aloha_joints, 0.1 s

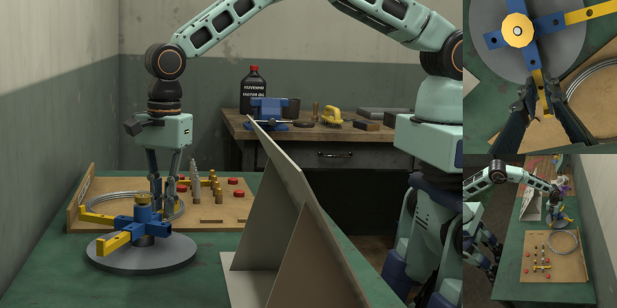R joints -4 60 11 67 -12 54 -46, 647 111 921, 0 0 -100, 89 -46 0, 13. Torso joints 455. Base. Camera 639 1147 1249, -11 -97 -21, -99 11 4
[-0.076, 1.045, 0.190, 1.177, -0.207, 0.939, -0.801, 0.10, 0.455, 0.000, 0.000, 0.000]

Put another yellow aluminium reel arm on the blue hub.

[-0.057, 1.078, 0.223, 1.111, -0.240, 0.978, -0.945, 0.05, 0.455, 0.000, 0.000, 0.000]
